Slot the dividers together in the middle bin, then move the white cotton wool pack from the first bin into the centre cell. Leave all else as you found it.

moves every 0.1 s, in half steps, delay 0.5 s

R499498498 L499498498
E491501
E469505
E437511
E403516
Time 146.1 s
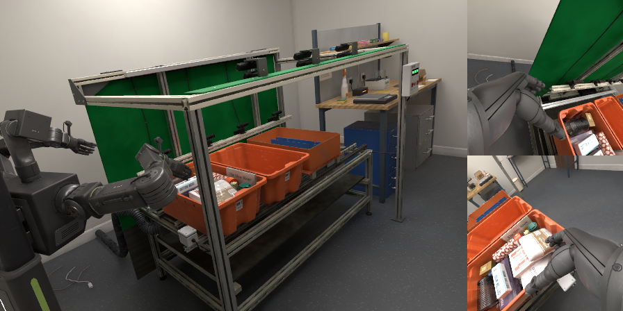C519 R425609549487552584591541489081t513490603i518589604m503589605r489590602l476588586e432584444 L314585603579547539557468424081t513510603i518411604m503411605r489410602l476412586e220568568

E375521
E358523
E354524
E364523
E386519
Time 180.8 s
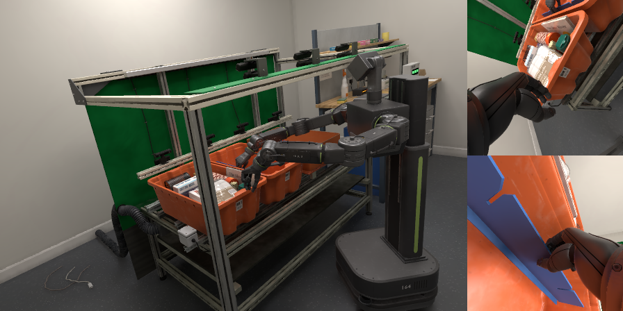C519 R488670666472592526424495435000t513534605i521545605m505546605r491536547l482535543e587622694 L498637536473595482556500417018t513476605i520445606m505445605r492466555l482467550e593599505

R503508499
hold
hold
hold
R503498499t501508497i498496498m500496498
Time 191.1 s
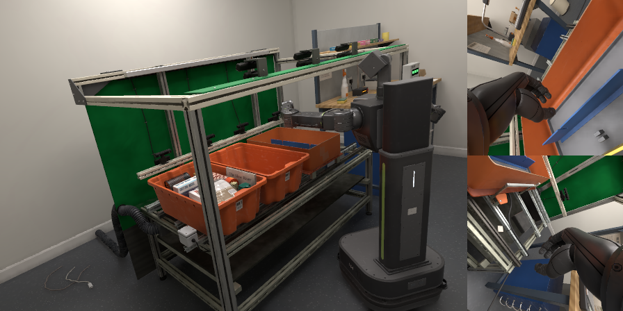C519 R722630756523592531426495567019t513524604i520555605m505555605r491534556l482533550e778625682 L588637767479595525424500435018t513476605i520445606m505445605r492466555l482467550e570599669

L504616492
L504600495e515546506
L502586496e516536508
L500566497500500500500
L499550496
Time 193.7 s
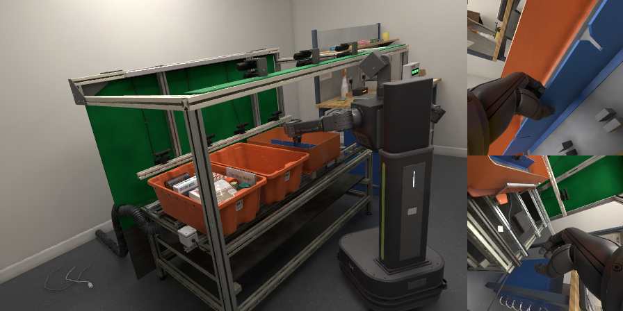C519 R722630756523592531426495567019t513524604i520555605m505555605r491534556l482533550e778625682 L590672766479595524424500435010t513472605i520449606m505449606r492466555l482467550e572615669

L500496497t501484494i498505497m500503497r500500497l500500498
L500484497t502483494i498507497m499506497l501500498
L500466497t502485494i498508497l501500498
L500438497i498509497m499507497r500500498l501500498
L500412497m500507496r500500498
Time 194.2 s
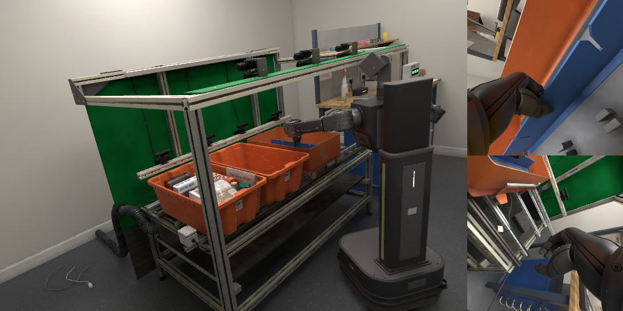C519 R722630756523592531426495567019t513524604i520555605m505555605r491534556l482533550e778625682 L590672766479595524424500435001t513469605i520456606m505455605r492466555l482467550e572615669

L500382497r500500498l500500498
L499364496
L493354490m500506497r500500498l500500498e486432495
L483358480
L458384454
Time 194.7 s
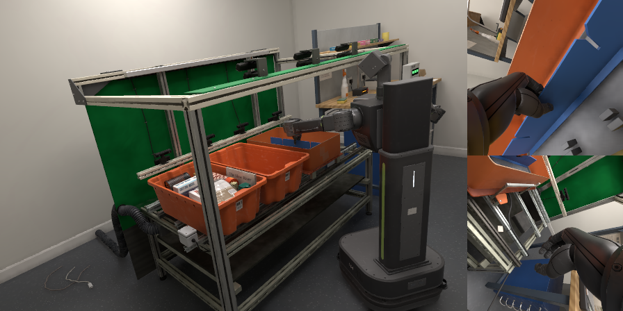C519 R722630756523592531426495567019t513524604i520555605m505555605r491534556l482533550e778625682 L590666766479595524424500435000t513467604i520455606m504455605r492466552l483467547e571613669

L433418428502502499500r500499498l500499499
L411456404
L400480393503502498500
L394496389502500496500e432504389
L394500389502500496500
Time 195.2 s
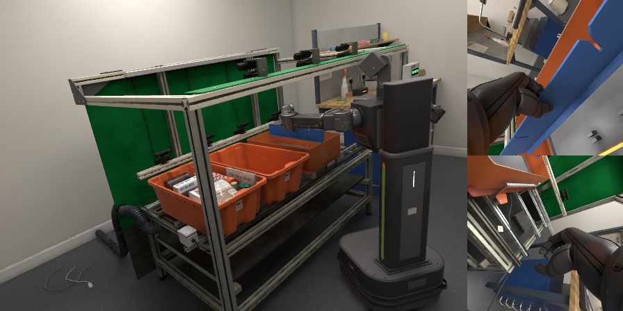C519 R722630756523592531426495567019t513524604i520555605m505555605r491534556l482533550e778625682 L588640764479595525424500435000t513467604i520455606m506455605r492467549l482467544e568602667

L394504389502500496500r499499499l500499499
L396504388
L395504386503500498500
L395502386
L393502388503500498500
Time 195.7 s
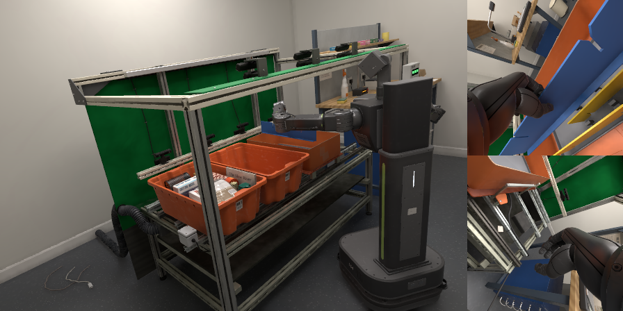C519 R722630756523592531426495567019t513524604i520555605m505555605r491534556l482533550e778625682 L569633744480594527424503435000t513467604i520455606m506455605r492466548l482466543e552599645

L393502388
L393502388502500496500
L396502391
L411502404503500498500
L430500423
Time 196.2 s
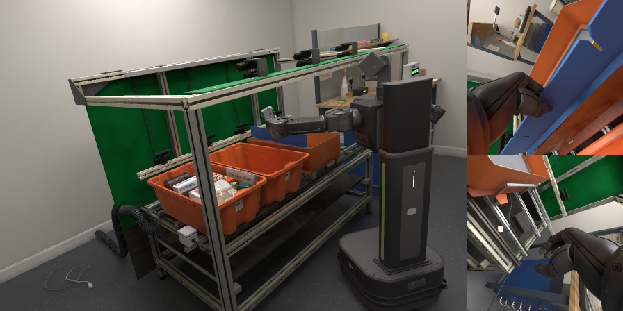C519 R722630756523592531426495567019t513524604i520555605m505555605r491534556l482533550e778625682 L550634725482594529424505435000t513467604i520455606m506455605r491465547l482465543e547600627

L456500451
hold
L492498489
hold
hold
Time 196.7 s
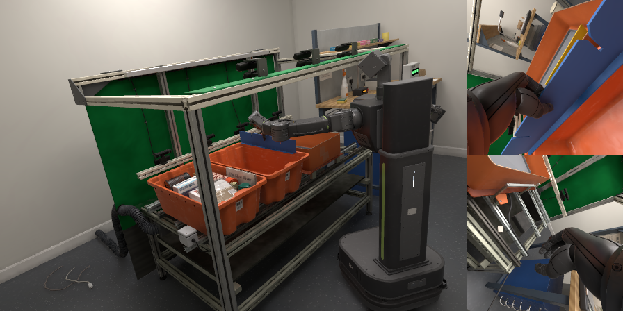C519 R722630756523592531426495567019t513524604i520555605m505555605r491534556l482533550e778625682 L531634704484594531424508435000t513467604i520455606m506455605r491465547l482465543e545599610

hold
L503518498
L506542498497500500500
L506576498
L506602498496502498500
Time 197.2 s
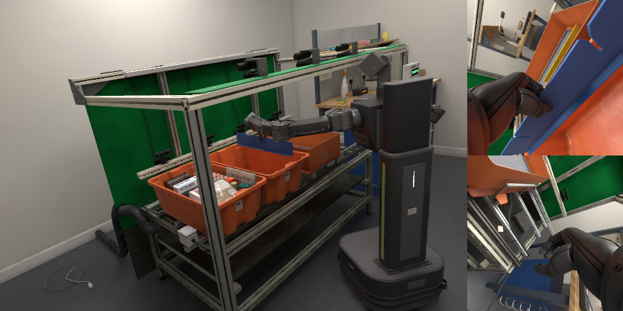C519 R722630756523592531426496567019t513524604i520555605m505555605r491534556l482533550e778625683 L526635700484593531424508435000t513467604i520455606m506455605r491465547l482465543e545598606

L503620498
L503628498496502498500
L502630496
L503628498496500501500
L502622496
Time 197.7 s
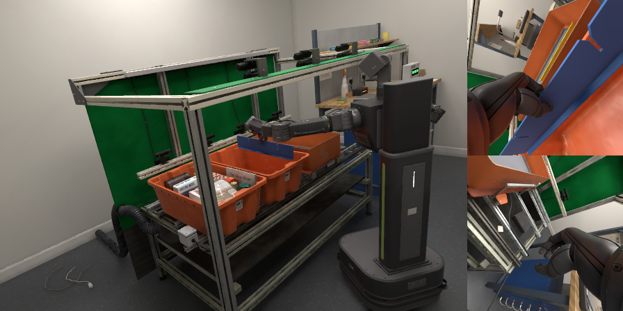C519 R722630756523592531426496567019t513524604i520555605m505555605r491534556l482533550e778625683 L527642700484594530424508435000t513467604i520455606m506455605r491465547l482465543e545599606

L502612496498500501500e503530538
L502592496e503524538
L502568499e504524529
L502544499e502516523
L503530498e502512516
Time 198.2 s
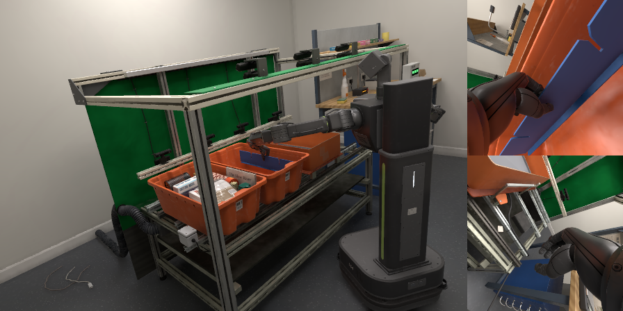C519 R722630756523592531426496567019t513524604i520555605m505555605r491534556l482533550e778625682 L527670700485595528424507436000t513467604i520455606m506455605r491465547l482465543e545605613

L500516497e502510509
Le500504507
L502500499
hold
hold
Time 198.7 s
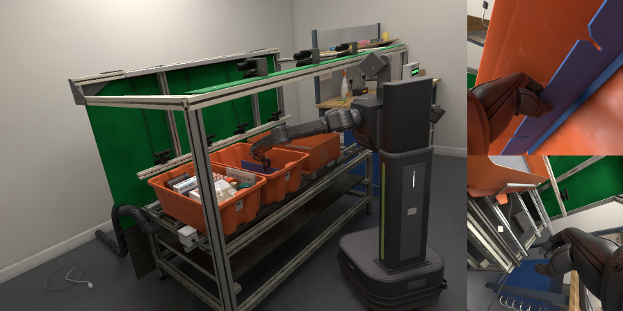C519 R722630756523592531426496567019t513524604i520555605m505555605r491534556l482533550e778625682 L527685699485595528423507436000t513467604i520455606m506455605r491465547l482465543e546609618

hold
Lt501490496i499506497m499505497r500499500
L502494499t500496499i500502499m500502499
L502482499t500501500i500499500m500499500r500501500
L502464499t500501500i500499500m500499500r500501500
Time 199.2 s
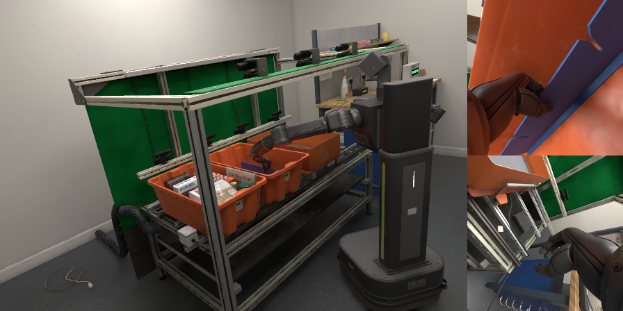C519 R722630756523592531426496567019t513524604i520555605m505555605r491534556l482533550e778625682 L527686699485595528423507436000t513467604i520455606m506455605r491465547l482465543e546609619

L502434499t500501500i500498500m500498500
L503408500t500502500i500497500m500497500
L504382502501500502500t500505500i499493500m500494500r500500501l500500501
L507366502502500503500t500507500i499492500m500493500r500500503l500501503
L510356503502500506500t500505500i500494500r500499504
L514354505r500501505l501501504
L531360514502498506500r500501503l500500503
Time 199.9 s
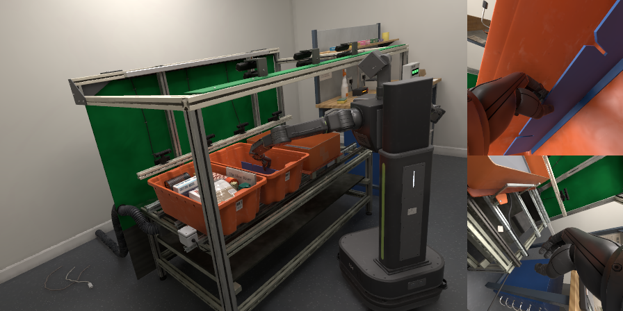C519 R722630756523592531426496567019t513524604i520555605m505555605r491534556l482533550e778625683 L527682700485595528423507436003t513470605i520454606m506454605r491465547l482465543e546608617

L549372526502498506500r500500502
L578400541502498506500r500500502l500500501
L602430553502500506500l500500501
L620460563504500505500r500500502
L628480567504500505500l500500501
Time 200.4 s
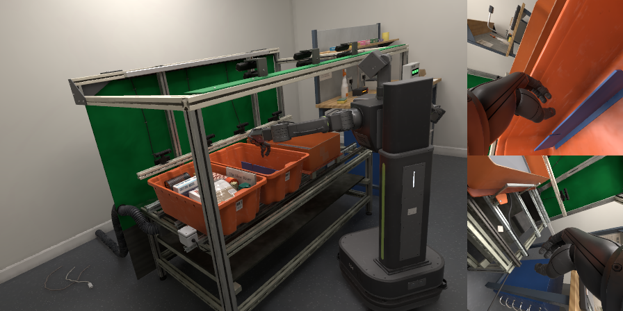C519 R722630756523592531426496567019t513524604i520555605m505555605r491534556l482533550e778625683 L529654701482594529423505436018t513476605i520445606m506446605r492466552l482467547e545600608

L630490567r500500501
L633498568504500505500
L632504569504500505500l501500501e506504578
L628514571504500505500e510504587
L620532573504500505500e517508592
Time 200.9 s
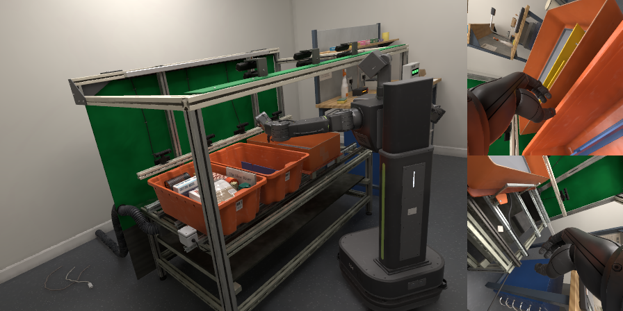C519 R722630756523592531426496567019t513524604i520555605m505555605r491534556l482533550e778625683 L543638709478593529424502435018t513476605i520445606m506446605r492466554l481466549e545599610

L610550573504500505500l500501500e523518598
L588556564e524518585
L567552550
L540536530
L521520514501500502500
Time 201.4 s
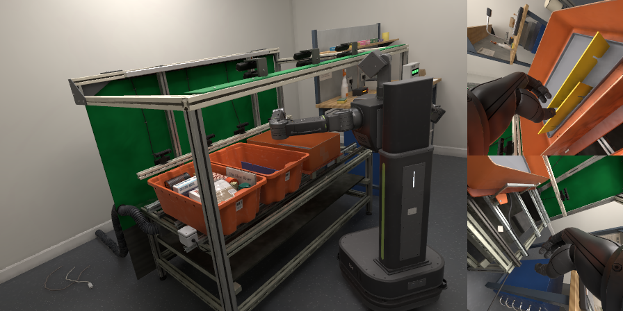C519 R722630756523592531426496567019t513524604i520555605m505555605r491534556l482533550e778625682 L570638724475592531424501435018t513476605i520445606m506446605r492466555l482467550e547601627

hold
hold
hold
hold
hold
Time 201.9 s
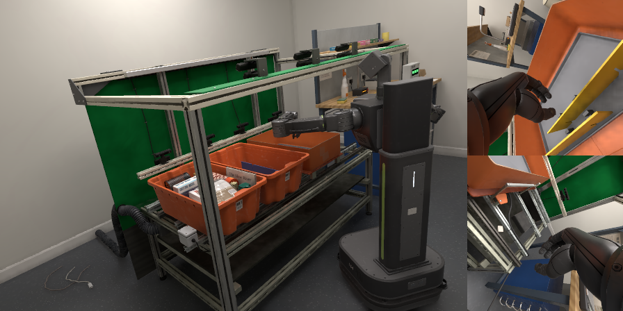C519 R722630756523592531426496567019t513524604i520555605m505555605r491534556l482533550e778625683 L585648736473591531424500435018t513476605i520445606m506446605r492466555l482467550e550603640

L500516497
L499536498
L500562500
L500580500
L502580499
L502574496
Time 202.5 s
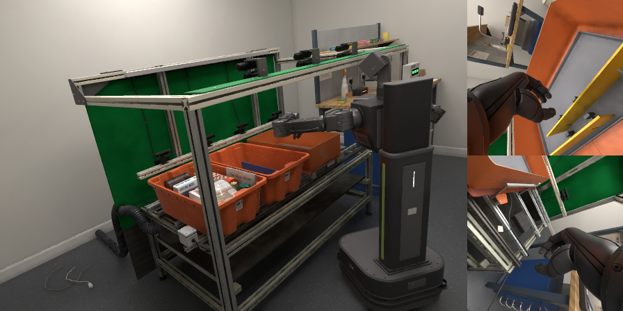C519 R722630756523592531426495567019t513524604i520555605m505555605r491534556l482533550e778625682 L586648736472591532424500435018t513476605i520445606m506446605r492466555l482467550e550604640

L500564497
L500558497
L500548497
L500538497
hold
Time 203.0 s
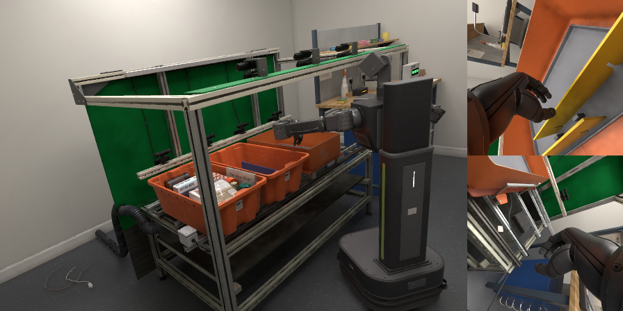C519 R722630756523592531426495567019t513524604i520555605m505555605r491534556l482533550e778625683 L585661736472591532424500435018t513476605i520445606m506446605r492466555l482467550e551608641

L502510499
hold
hold
hold
Lt500497500i500504500m499502501
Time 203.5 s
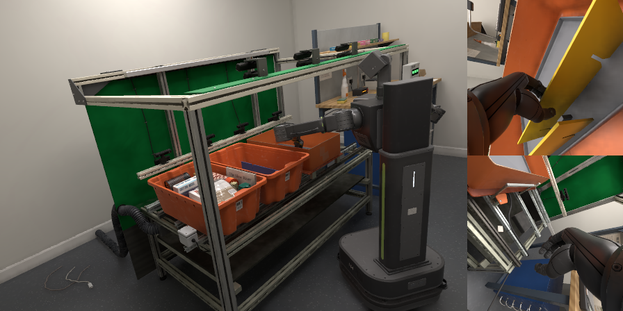C519 R722630756523592531426495567019t513524604i520555605m505555605r491534556l482533550e778625682 L585672736472591532424500435018t513476605i520445606m506446605r492466555l482467550e552612642

Lt500495500i500507500m499504501
Lt500495500m500505500
Lt500495500i500507500m500506500
Lt500495500i500507500m500506500
Lt499495500i500506499m500506500
Lt499495500m500506499
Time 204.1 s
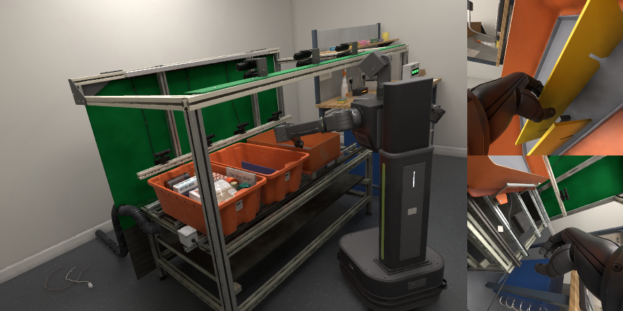C519 R722630756523592531426495567019t513524604i520555605m505555605r491534556l482533550e778625682 L585672736472591532424500435016t513475605i520447606m505447606r492466555l482467550e552612642

Lt500493497i499505498m500503498
L500496497t502486494i498508497m499504496r500500497l501499498
L500484497t502481491i497510496m499507495
L502466499
L502438499t502483493i497510496r500500498l500500498
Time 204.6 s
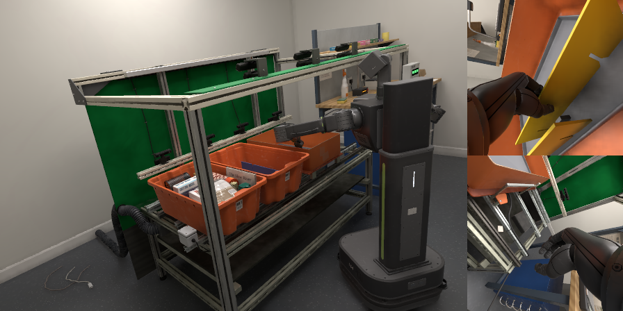C519 R722630756523592531426495567019t513524604i520555605m505555605r491534556l482533550e778625682 L586672736472591532424500435002t513469605i521456606m505455606r492466555l482467550e552612642

L502412499r500500498
L502384499t503483493r500500498l500500498e491458492
L500364497e491452492
L494352495502496499500r500500498l500499498e492446493
L481354492502490499500
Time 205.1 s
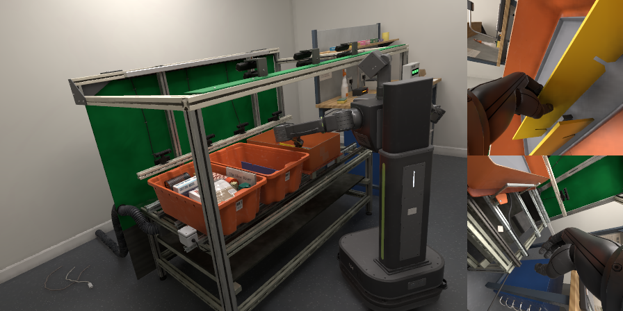C519 R722630756523592531426495567019t513524604i520555605m505555605r491534556l482533550e778625683 L585670736472591532424500435000t513467604i521456606m505455605r492466553l482467548e552612642

L451382484502476499500
L424418475503464500500i496510496r500499498l500499498
L400454470503454500500
L389478466503450500500
L386492465503448500500
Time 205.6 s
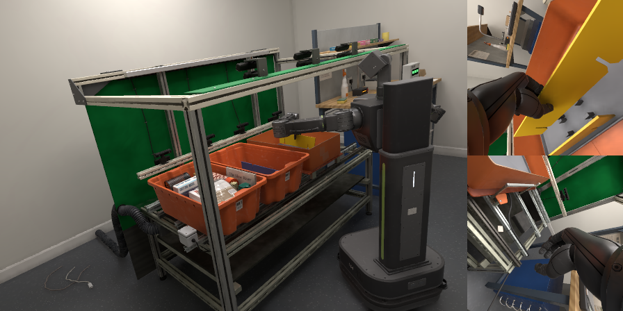C519 R722630756523592531426495567019t513524604i520555605m505555605r491534556l482533550e778625682 L585646736472591532425500434000t513467604i522457606m505455605r492466550l482466545e550604640

L386498465503446500500t504483493r500499499
L388500464504446502500
L386500465504446502500
L386502465504446502500
L386502465501446502500
